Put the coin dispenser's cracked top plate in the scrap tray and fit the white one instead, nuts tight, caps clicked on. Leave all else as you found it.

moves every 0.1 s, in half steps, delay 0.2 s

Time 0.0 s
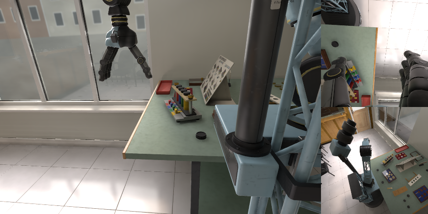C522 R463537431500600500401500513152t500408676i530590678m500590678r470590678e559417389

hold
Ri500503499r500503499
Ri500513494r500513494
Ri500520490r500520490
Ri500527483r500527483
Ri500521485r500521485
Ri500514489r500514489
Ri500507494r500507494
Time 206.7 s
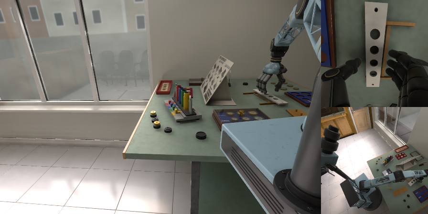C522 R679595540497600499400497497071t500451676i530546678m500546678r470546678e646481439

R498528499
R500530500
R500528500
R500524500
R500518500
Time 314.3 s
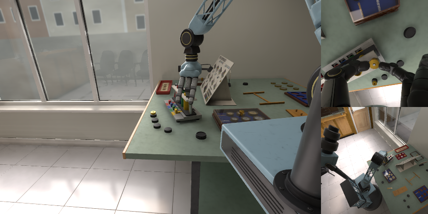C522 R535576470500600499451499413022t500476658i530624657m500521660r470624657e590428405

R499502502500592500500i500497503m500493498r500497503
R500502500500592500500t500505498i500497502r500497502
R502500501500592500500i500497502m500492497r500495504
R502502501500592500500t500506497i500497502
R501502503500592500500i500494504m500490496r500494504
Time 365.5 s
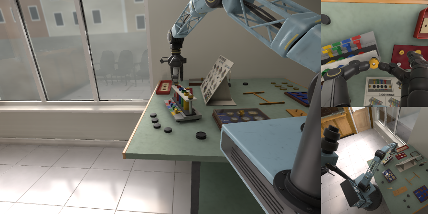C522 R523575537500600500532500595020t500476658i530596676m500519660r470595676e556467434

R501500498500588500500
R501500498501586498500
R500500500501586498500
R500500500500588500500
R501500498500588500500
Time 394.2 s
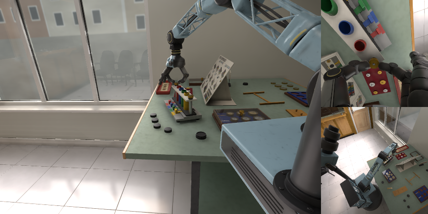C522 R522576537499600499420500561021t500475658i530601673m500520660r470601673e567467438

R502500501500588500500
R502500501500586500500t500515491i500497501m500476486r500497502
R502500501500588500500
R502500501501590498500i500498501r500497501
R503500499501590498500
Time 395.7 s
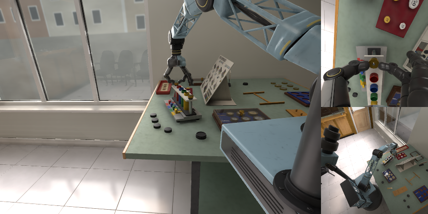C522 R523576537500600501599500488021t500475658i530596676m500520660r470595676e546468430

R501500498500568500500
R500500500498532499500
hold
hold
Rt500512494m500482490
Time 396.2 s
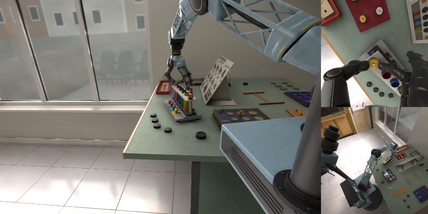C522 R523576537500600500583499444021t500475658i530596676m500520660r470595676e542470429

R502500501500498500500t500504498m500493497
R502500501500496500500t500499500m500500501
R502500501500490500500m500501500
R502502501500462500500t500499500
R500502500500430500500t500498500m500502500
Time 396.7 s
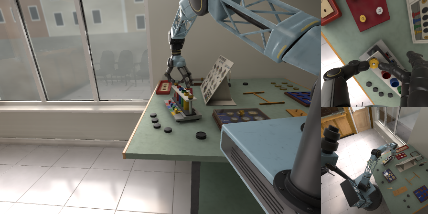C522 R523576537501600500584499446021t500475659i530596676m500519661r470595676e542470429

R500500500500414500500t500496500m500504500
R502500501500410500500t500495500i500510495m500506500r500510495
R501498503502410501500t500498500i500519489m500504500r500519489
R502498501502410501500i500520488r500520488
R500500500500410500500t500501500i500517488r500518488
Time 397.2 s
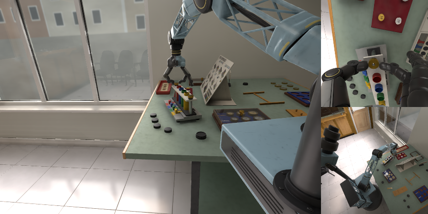C522 R523576537501600500599499514030t500471658i530601673m500525661r470600674e549468431

R499500502498410499500i500511492r500512491
R497498501499410502500t500501500i500507494r500507494
R500498500499412502500i500504497r500504497
R500498500500412500500
R499500502500410500500i500504496r500501499
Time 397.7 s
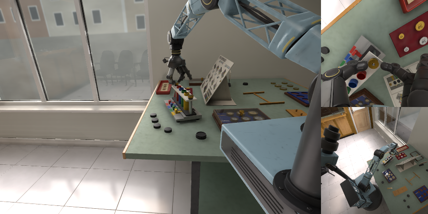C522 R523576538500600501554500584030t500471658i530623659m500526661r470622659e556467434

R500500500500410500500i500503497
R501500498500410500500
R500500500500410500500i500503497
R498500499500410500500
R501500498500412500500
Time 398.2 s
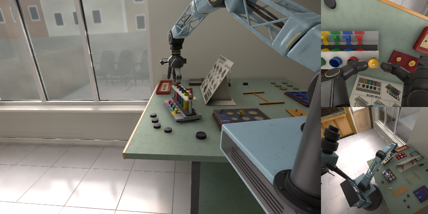C522 R523576538500600501471499596030t500472658i530622659m500526661r470624657e563467436

R499500497500412500500
R499500497500410500500
R500500500498410499500
R500498500498410499500
R500500500499410502500
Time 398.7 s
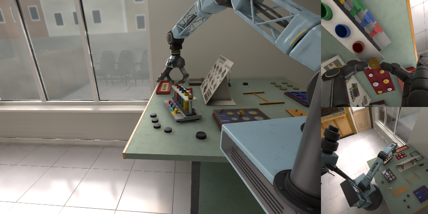C522 R522576537500600500408500540030t500472658i530622659m500526661r470624657e570468439

R499500497499412502500
R502500497500416500500
R499500497500444500500
hold
hold
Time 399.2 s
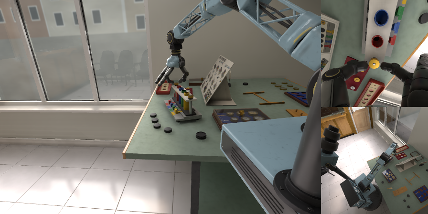C522 R522576537500600499408500460030t500472658i530622659m500526661r470624657e576469441

hold
Rt500502500i500503497m500498500
R500500500500502500500t500505500m500494500
R500500500500504500500
Rt500504500i500503497m500494500
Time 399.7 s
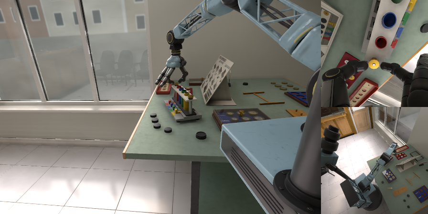C522 R522576537500600499409499458027t500473658i530622660m500524661r470624657e576469441

R500500500500504500500t500499499m500494499
R500500500t500501498i500503497m500494497r500499501
R500500500500504500500t500507495i500500499m500486492r500495505
R502500501500510500500t500507496i500498502m500489493r500493506
R501498503500540500500t500509496i500497502m500487493r500492506
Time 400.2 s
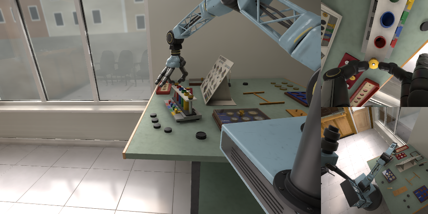C522 R522576537500600499408499462021t500474658i530618662m500519660r470622659e575469441

R501498503500572500500i500498501m500486493r500494505
R501498503502586501500t500510496i500499501m500485493r500493505
R501500503501590498500i500501499m500485492r500493505
R502500501500590500500t500511495m500484492r500497502
R502502501500590500500t500511494i500501499m500483491r500496502
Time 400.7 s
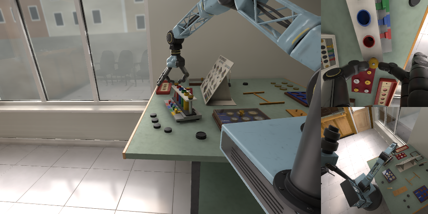C522 R522576537500600500405500531021t500475659i530612667m500519661r470611668e570468439

R503500499500590500500
R503500499500590500500t500512494i500502498m500481490r500495503
R503502499500590500500t500513493r500494503
R503502499500590500500i500503498m500479489r500494503
R503502502500586500500
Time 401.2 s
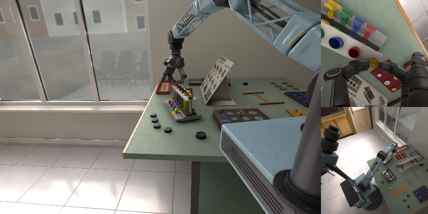C522 R522576537499600500453499588021t500475659i530607671m500520661r470605671e564467437

R502502501498566499500t500515492i500503498m500477487r500497502
R501502498498542499500
R500502500500532500500i500499500r500497502
R500500500500498500500t500516491m500477486r500496502
hold
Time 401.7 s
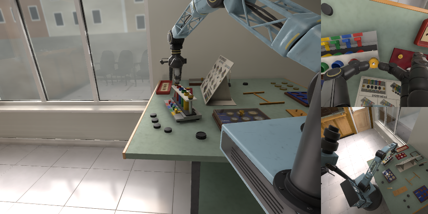C522 R523576538499600500506500600020t500475659i530609670m500519661r470600674e559467435

Ri500503498m500476485r500497501
hold
hold
R498500499500514500500i500503498r500499501
R498502496501528498500
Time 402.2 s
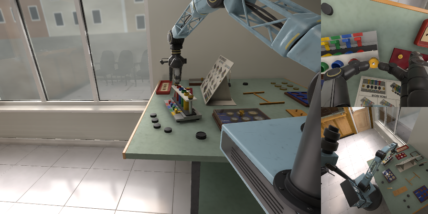C522 R523576538499600500500500600020t500475659i530605672m500519661r470596676e560467436

R498502496503534499500
R500500500500500500500
hold
hold
hold
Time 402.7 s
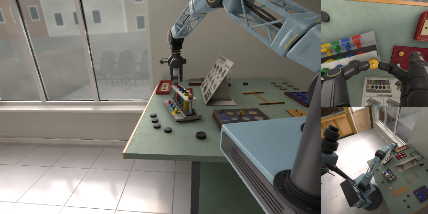C522 R523576538500600500509500600020t500475659i530605672m500519661r470595676e559467435

hold
Ri500503498m500477487
R500500500500498500500t500508496i500501499m500488494
Rt500499500i500501500m500499500
R500500500500496500500i500501500m500501500
Rt500499500
R500500500500496500500t500498500m500502500
R501496498500496500500i500502499m500503500r500504498
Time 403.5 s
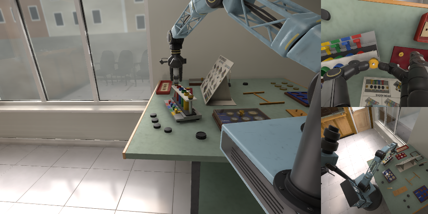C522 R523576538500600500508500600021t500475659i530605672m500519661r470595676e559467435

R501480498t500496499i500508494m500506499r500515491
R498462496500496500500t500494499i500510493m500508499r500517490
R484456480500478500500t500492500i500515489m500509500r500516490
R468462461500458500500t500495500m500507500r500514491
R458476447502446501500i500509492r500512491
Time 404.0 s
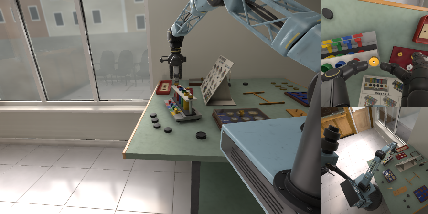C522 R522571537500600501503499600033t500470658i530613667m500526660r470609668e559463433

R455492443502442501500r500508493
R455504443500440500500r500505496
R455510443500440500500i500502498
R455512443500440500500
R456512446502440501500
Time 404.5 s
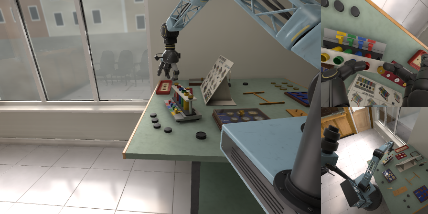C522 R511567523499600501452498588042t500466658i530624658m500532660r470624657e560454425

R455518448502442501500
R456524446499442502500
R457528444499440502500
R458534443499440502500
R455544441499440502500
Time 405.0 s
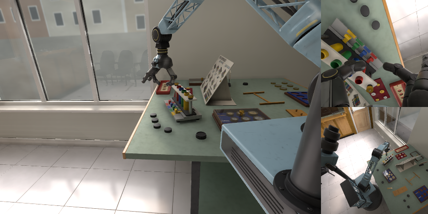C522 R498573507497600501412497547042t500466658i530625657m500532660r470625657e560450422

R454554442501442503500
R458566447501446503500
R464572451499452502500
R475570465499468502500
R486562481500482500500
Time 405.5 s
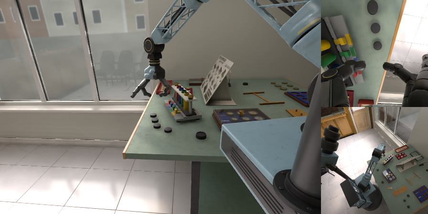C522 R486589491496600499401496490042t500466658i530625657m500532660r470625657e558454425

R495546492
R500532500
R502516501
hold
hold
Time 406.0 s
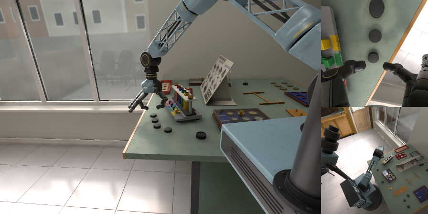C522 R484601488496600499402496482042t500466658i530625657m500532660r470625657e555460428

R501510498
R503522499
R503530499
R503530499
R501524498
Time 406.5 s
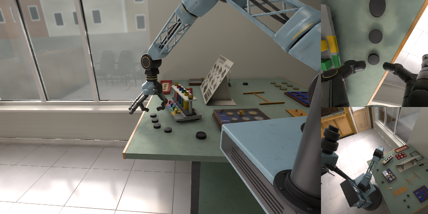C522 R484604488496600499402496482042t500466658i530625657m500532660r470625657e554462430

R500514500501500503500
R500506500
R503502499500500500500
hold
hold
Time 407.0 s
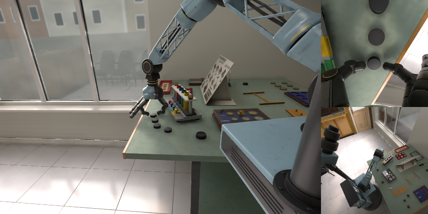C522 R484609488495600499402495482042t500466658i530625657m500532660r470625657e554464431

Rt500503500m500498500
Rt500506500m500495500
Rm500495500
Rt500505500m500495500
Rm500495500
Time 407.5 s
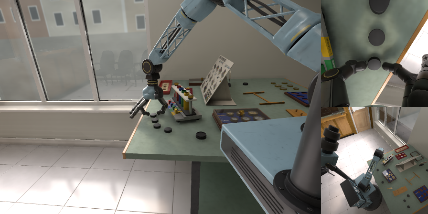C522 R484609488495600499402495482034t500470658i530625657m500528660r470625657e554464431

Rt500503500m500495500
Rt500499499m500498499
R500496500t500501498i500496503m500495497r500498502
R500494500i500495505r500495504
R500488500t500503499i500495505m500495498r500494505
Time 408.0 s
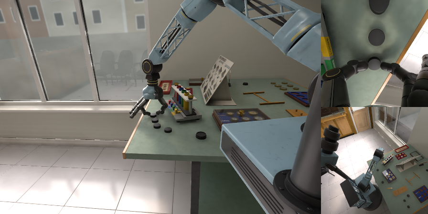C522 R484608488495600499402495482029t500472658i530624657m500524660r470624657e554464431

R500484500i500493506m500496499r500495504
R499472502i500495504m500495499r500493505
R501460503t500504498i500496503m500494498r500492506
R507440507t500505498i500495503m500493498r500492506
R519426512t500506498i500494504m500492497r500492505
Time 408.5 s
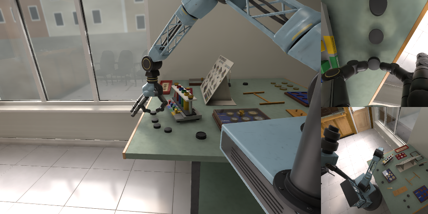C522 R484602489495600499402495482028t500472658i530616664m500523660r470614665e555460429

R530416524i500492505m500491497r500493504
R542416534t500507497i500492505m500490496r500493504
R552418545i500492505m500489496r500492504
R557422552i500492504r500492504
R565432555i500493503r500493503
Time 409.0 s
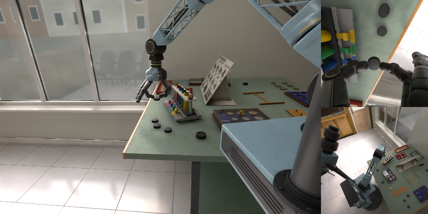C522 R495578498495600499402495482027t500472658i530604672m500523660r470601673e565451425

R571442557
R575452557i500495502m500489495r500497502
R576460560
R576472560499500497500
R573486556
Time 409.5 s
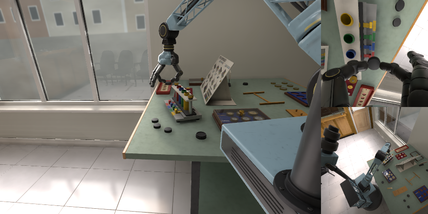C522 R512565512495600499402495482027t500472658i530596675m500523661r470596676e577448426

R557510545
R535528531
R515532514
R502526504
R500514500
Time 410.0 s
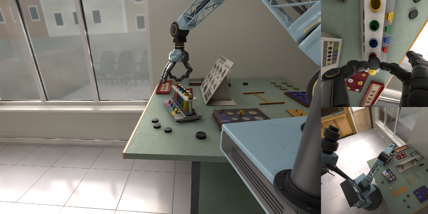C522 R525568522496600498402496482027t500472658i530595676m500523661r470595676e582453431

hold
hold
hold
R501508498
R502516497
R503520499
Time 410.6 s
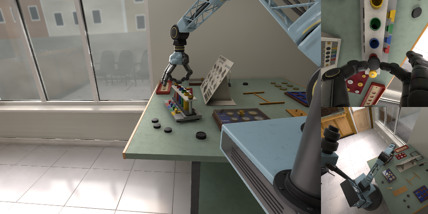C522 R525570522496600499402496482027t500472658i530595676m500523661r470595676e581454432

R502518501
R500516500
R499514497
R501512498
R500510500
